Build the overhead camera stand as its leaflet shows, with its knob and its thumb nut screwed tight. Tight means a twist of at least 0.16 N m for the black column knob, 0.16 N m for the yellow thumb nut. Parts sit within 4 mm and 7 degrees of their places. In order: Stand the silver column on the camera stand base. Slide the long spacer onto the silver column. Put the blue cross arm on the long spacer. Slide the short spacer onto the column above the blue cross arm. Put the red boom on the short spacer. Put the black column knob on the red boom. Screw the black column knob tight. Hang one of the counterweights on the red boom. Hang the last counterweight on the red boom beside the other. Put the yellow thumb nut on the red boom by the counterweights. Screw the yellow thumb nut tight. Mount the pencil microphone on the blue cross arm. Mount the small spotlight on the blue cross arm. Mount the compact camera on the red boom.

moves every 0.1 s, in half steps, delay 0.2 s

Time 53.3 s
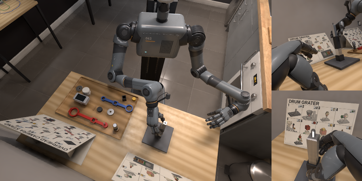C560 R535697306552582476460499408052t517513624i527581625m506581625r487540567e464703397 L617718326426567491547561564096t517513622i529394623m506393625r482393621e619714417

R485478505
R492488502
R497494501
hold
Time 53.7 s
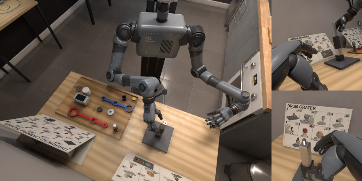C560 R531691308552582476460499408053t517512624i527581625m506581625r487540567e463703397 L617718326426567491547561564096t517513622i529394623m506393625r482393621e619714417

hold
hold
R500496500 L500496500
R500484500e496482500 L500484500e500484500
R500470500e496466500 L500468500e500468500
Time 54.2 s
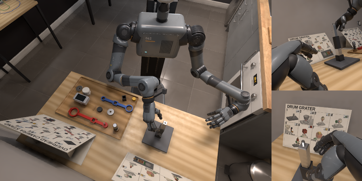C560 R531691308552582476460499408053t517512624i527581625m506581625r487540567e463702396 L617718326426567491547561564096t517513622i529394623m506393625r482393621e619714417

R499456502e498458499 L499456502e500458500
R499448502e502456497 L499448502e502458501
R500452500e502456497 L500452500e500458500
R500458500e500458500 L500458500e500458500
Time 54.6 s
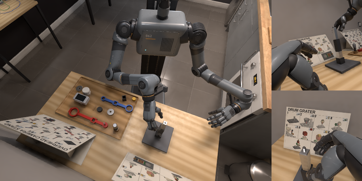C560 R531683308552582476460499408053t517512624i527581625m506581625r487540567e463694396 L617711326426567491547561564096t517513622i529394623m506393625r482393621e620706417

R500460500e500460500 L500460500e500458500
R500458500e500460500 L500458500e500458500
R499458502e500460500 L500458500e500458500
R499462502e499460502 L500460500e500460500
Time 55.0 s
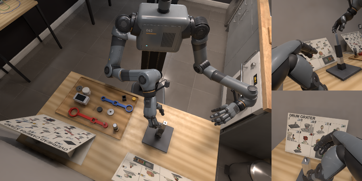C560 R531673308552582476460499408053t517512624i527581625m506581625r487540567e463685396 L617701326426567491547561564096t517513622i529394623m506393625r482393621e620697417

R500472500e497464505 L500470500e497460501
R500486500e499476506 L500486500e497474501
R500496500
hold
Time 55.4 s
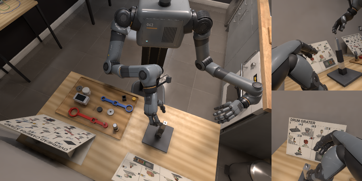C560 R531666308552582476460499408053t517512624i527581625m506581625r487540567e462677396 L617693326426567491547561564096t517513622i529394623m506393625r482393621e619689417

L500498500
hold
hold
R491502499
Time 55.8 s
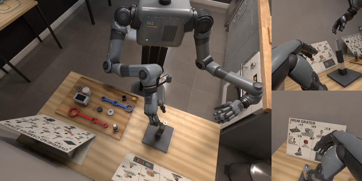C560 R531666308552582476460499408053t517512624i527581625m506581625r487540567e462677396 L617694326426567491547561564096t517513622i529394623m506393625r482393621e619689417

R481508501501500503500
R465518501501500505500
R448528502501500505500t500502500i500498500m500498500
R431538508503498506500t500503500m500499500
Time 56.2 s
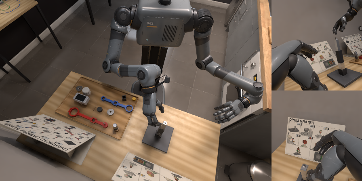C560 R527668308550583477460499408053t517512624i527581625m506581625r487540567e460678398 L617694326426567491547561564096t517513622i529394623m506393625r482393621e619689417

R418544515505498507500t500512499i500495500m500495499r500500498
R414550524505500507500t500501500i500499500m500499500r500499500
R418552531504500509500t501510498i500494499m500494499r500500499e447504564
R422554536504500509500t500496500i500501500m500500501r500500501
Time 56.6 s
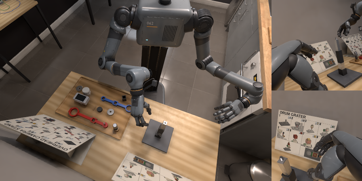C560 R510678311546586479461499408042t517519623i526577625m506578624r487540566e451680409 L617694326426567491547561564096t517513622i529394623m506393625r482393621e619689417

R427556539504500509500i500501500
R428556544506498510500
R428556549506498510500m500501500
R432558553504500509500
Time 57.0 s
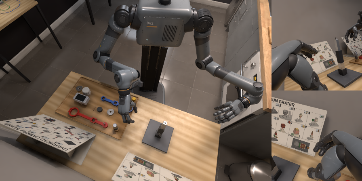C560 R493690320540590482461499408045t517516623i526577624m506578625r487540567e441680424 L617694326426567491547561564096t517513622i529394623m506393625r482393621e619689417

R436560558504500509500
R441560563504500509500
R444558565504500509500
R451560569507500508500e481476581
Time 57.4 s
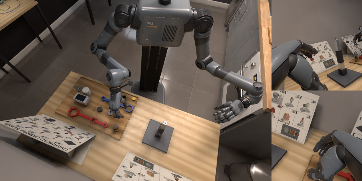C560 R479703332533593485462499408046t517516623i526578624m506578625r487540567e435679443 L617693326426567491547561564096t517513622i529394623m506393625r482393621e619689417

R457560570507500508500
R462558573504498509500
R467556573504498509500
R478552566505500507500
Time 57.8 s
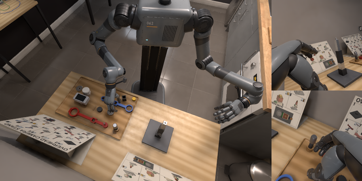C560 R468716348527596489462500407046t517516623i526578624m506578625r487540567e432673461 L617693326426567491547561564096t517513622i529394623m506393625r482393621e619689417

R487546555503500506500
R492538537
R498530520
R500520507
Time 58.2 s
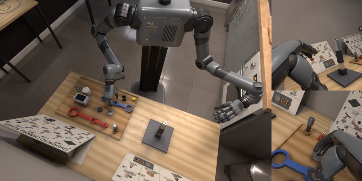C560 R464726360523597491463500407046t517516623i526578624m506578625r487540567e434670473 L617693326426567491547561564096t517513622i529394623m506393625r482393621e619689417

R500510500
R498506499
hold
hold
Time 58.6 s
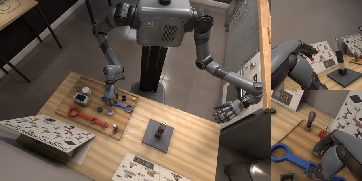C560 R464729361523597491463500407046t517516623i526578624m506578625r487540567e435671474 L617693326426567491547561564096t517513622i529394623m506393625r482393621e619689417

R500506500
R502516501
R502530501
R502538501e509510496
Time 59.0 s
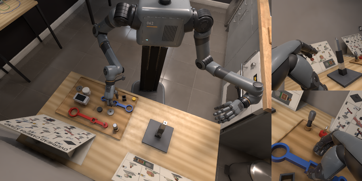C560 R464731361523597491463500407046t517516623i526578624m506578625r487540567e436672474 L617693326426567491547561564096t517513622i529394623m506393625r482393621e619689417

R502538501
R502532501
R501522503
R500512500
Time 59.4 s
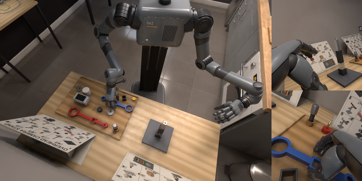C560 R465738361523597491463500407046t517516623i526578624m506578625r487540567e438674473 L617693326426567491547561564096t517513622i529394623m506393625r482393621e619689417

hold
hold
hold
Rt500503500i500498500m500498500
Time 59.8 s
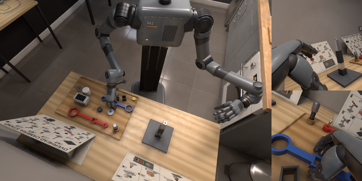C560 R465740361523597490463499407045t517516623i526578624m506577624r487540567e439675473 L617693326426567491547561564096t517513622i529394623m506393625r482393621e619689417

Rt500505500i500495500m500495500
Rt500505500
Rt500504500i500496500m500495500
R499502502502500501500t500501500i500496500m500495500
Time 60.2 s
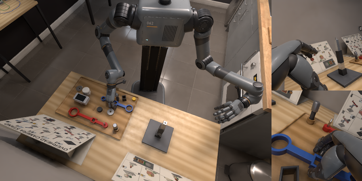C560 R465740361523597490463499407037t517519623i526574624m506573624r487540567e439675473 L617693326426567491547561564096t517513622i529394623m506393625r482393621e619689417

Rt500499500i500496500
Ri500496500m500496500
Ri500496500m500495500
Ri500496500m500501500
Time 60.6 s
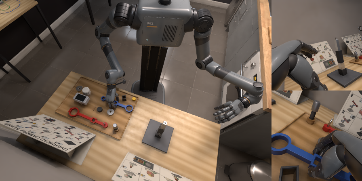C560 R465740361522597491463500407033t517519624i526569624m506569624r487540567e439675473 L617693326426567491547561564096t517513622i529394623m506393625r482393621e619689417

R501498503i500495500
R501496503t501511498i500497499m500496499r500500499
R500486500t502522495i499491497m500490497r500500497
R501474498t502523495m500489497
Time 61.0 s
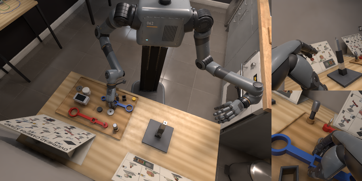C560 R465740361522597491463500407032t517519623i525566625m506568624r487540567e439674473 L617693326426567491547561564096t517513622i529394623m506393625r482393621e619689417

R501466498t502522495i499489497r500500497
R500462500t502524493i499488496m500488495r500500497
R500468500t502527492i499486496m500487495r500500497
R500480500r500500497
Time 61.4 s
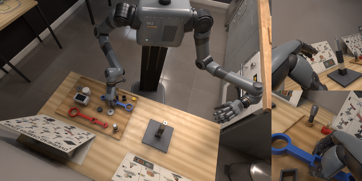C560 R465733361522597491463500407028t517522623i525567624m506567624r487540563e437673474 L617693326426567491547561564096t517513622i529394623m506393625r482393621e619689417

R500490500t503527492r500500497
hold
Rr500501498
hold
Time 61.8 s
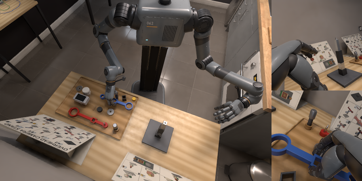C560 R465731361522597491463500407028t516522623i525567625m506567624r487541558e436672474 L617693326426567491547561564096t517513622i529394623m506393625r482393621e619689417

R501496498
R502490492500496500500r500501499
R505482484500490500500
R509468468500482500500e461482459
R515456451500476500500e451478437
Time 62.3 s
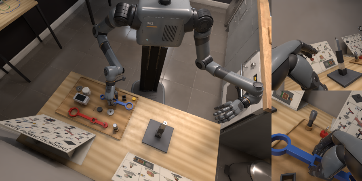C560 R465729359522597492466500406028t516522623i525567625m506567624r487542557e434671471 L617693326426567491547561564096t517513622i529394623m506393625r482393621e619689417

R523444437500470500500e449474420
R530436432500466500500
R535430435500464500500
R539430437500464500500
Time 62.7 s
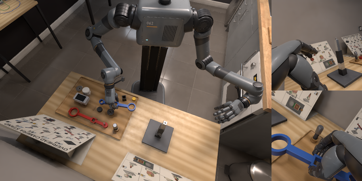C560 R471716345523597498491500400028t516522623i525567625m506567624r487542557e424666455 L617693326426567491547561564096t517513622i529394623m506393625r482393621e619689417

R545432438500464500500
R548436440500464500500
R549438443498464499500
R554438443498464499500
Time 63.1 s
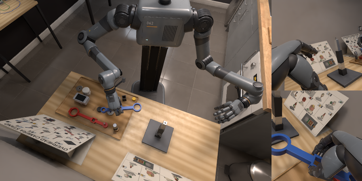C560 R480704334523597504514500401028t516522623i525567625m506567624r487542557e420660435 L617693326426567491547561564096t517513622i529394623m506393625r482393621e619689417

R557438445500464500500
R560440449500464500500
R563440451498464499500
R565440452498466499500
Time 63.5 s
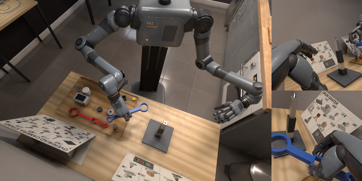C560 R494690321521597510544500410028t516522623i525567625m506567624r487542557e423656415 L617694326426567491547561564096t517513622i529394623m506393625r482393621e619689417

R570440455500466500500
R571442460500466500500
R577444463498464499500
R580450465497464501500t505527492m500487494r500501499
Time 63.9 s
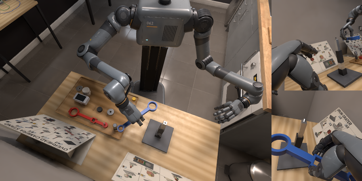C560 R509678311517597516566500425028t516522623i525567625m506567624r487542557e433652395 L617694326426567491547560564096t517513622i529394623m506393625r482393621e619689417

R582454469497466501500
R581460475500466500500
R583466483500466500500
R579474490498470499500
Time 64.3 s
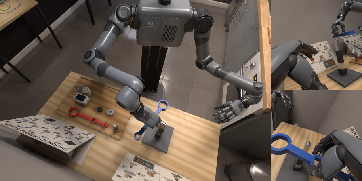C560 R525670306513597519582500443028t518522623i525567625m506566624r486543556e448646380 L617694326426567491547560564096t517513622i529394623m506393625r482393621e619689417

R564488498498476499500
R543500502498484499500
R521510503498492499500
R505514503t502527492m500488495
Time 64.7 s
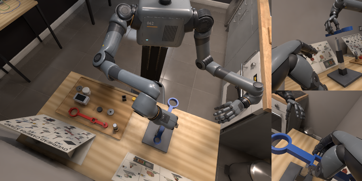C560 R539667305509597520592500460028t518522623i525567625m506566624r486543556e461642373 L617694326426567491547561564096t517513622i529394623m506393625r482393621e619689417

R499512502
R499506502
R500502500
hold
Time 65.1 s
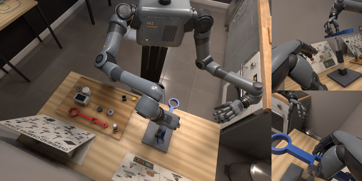C560 R540670305509597520592499461028t517522623i525567625m506566624r486543556e461644373 L617693326426567491547561564096t517513622i529394623m506393625r482393621e619689417

hold
hold
R498498503
R497500505502498501500
R496502507503496499500
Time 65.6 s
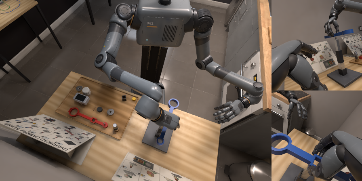C560 R540670305509598520592499461028t517522623i525567625m506566624r486543556e461644373 L617694326426567491547561564096t517513622i529394623m506393625r482393621e619689417

R498506508503496499500
R499512506
R500518504
R499518502
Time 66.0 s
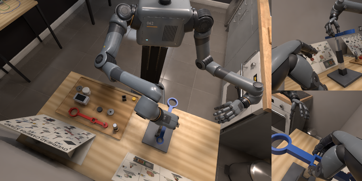C560 R539672306509597522593500463028t517522623i525567625m506566624r486543556e461645373 L617694326426567491547561564096t517513622i529394623m506393625r482393621e619689417

R500516500
R500514500
R500516500
R500522500
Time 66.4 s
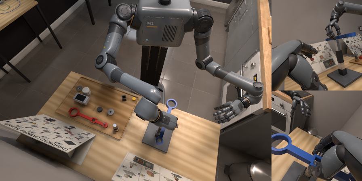C560 R539676306509597522593500463028t517522623i525567625m506566624r486543556e461646374 L617694326426567491547561564096t517513622i529394623m506393625r482393621e619689417

R501532503
R499540502
R499542502
R500542500
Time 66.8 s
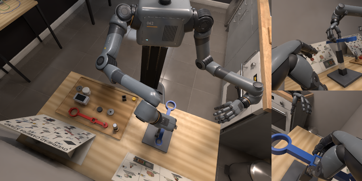C560 R539684306509597522593500463028t517522623i525567625m506566624r486543556e461649375 L617694326426567491547561564096t517513622i529394623m506393625r482393621e619689417

R500540500
R498534499t501527492
R500528500
R500516500
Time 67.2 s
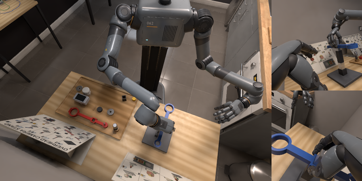C560 R539692306509597522593500463028t517522623i525567625m506566624r486543556e462653376 L617694326426567491547561564096t517513622i529394623m506393625r482393621e619689417

R502508501
hold
hold
hold
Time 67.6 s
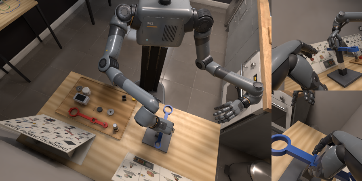C560 R539695306509597522593500463028t516522623i525566625m506567624r486543556e463654377 L617693326426567491547561564096t517513622i529394623m506393625r482393621e619689417

R498500499t501514497i499493498m500493498
Rt499500500i500499500m500499500
Rt500499500i500501500m500501500
Rt500499500i500502500m500502500
Rt500499500i500502500m500502500
Rt500498500i500503500m500502500
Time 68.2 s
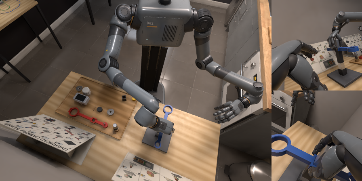C560 R539695306509597522593500463032t516519623i525568625m506569624r486543556e463654377 L617693326426567491547561564096t517513622i529394623m506393625r482393621e619689417

Rt501496500i501507500m500506500r500499504
Rt501498500r500497506
Rt501500500r500498507
Ri500501500r500499506
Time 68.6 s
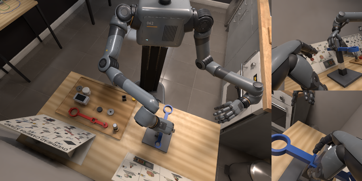C560 R539695306509597522593500463041t516517624i526574625m506574624r487541560e463654377 L617693326426567491547561564096t517513622i529394623m506393625r482393621e619689417

R500496500t500496500i500505500m500506500r500500504
R500488500t500493500i501507500m500508500r500500503
R500474500
R499456502e492478491
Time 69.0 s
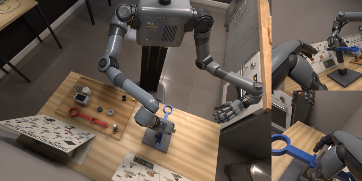C560 R539694306509597522593500463049t517514624i527580625m506580624r487540566e463653377 L617694326426567491547561564096t517513622i529394623m506393625r482393621e619689417

R499440502
R498428503
R494424510500498500500
R487426518499494502500
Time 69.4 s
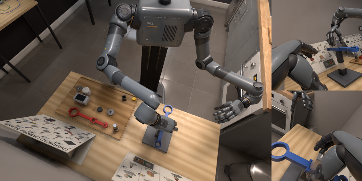C560 R539679307509597522593500463056t517511623i527582625m506583624r487540567e461648375 L617694326426567491547561564096t517513622i529394623m506393625r482393621e619689417

R473438531497492501500t500503500i500499500m500499500
R457456547497490501500t501509500i500496500m500496500r500500499
R442484561496486502500t500503500i500499500m500499500r500499500
R433510572495484501500t500509499i500495499m500496499r500500499
